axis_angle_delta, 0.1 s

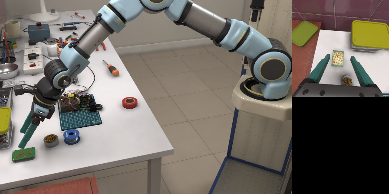R 606 -758 69, 39 -41 -83, -73 -69 0, 68. Camera 1126 -53 685, -76 -40 -51, -47 89 0

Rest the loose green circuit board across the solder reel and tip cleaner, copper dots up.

position: 0.8 -0.3 -1.5; rotation: -0.61 -0.31 0.73 0.7
